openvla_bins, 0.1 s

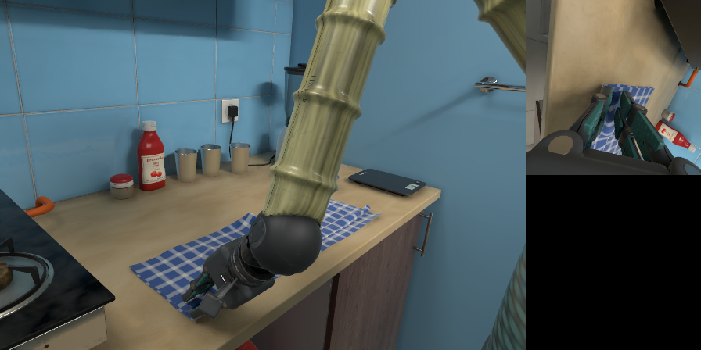R -96 199 596, -53 53 66, -51 -82 25, 16. Camera 1233, 5 -95 -32

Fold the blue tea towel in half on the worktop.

130 129 127 128 128 128 36
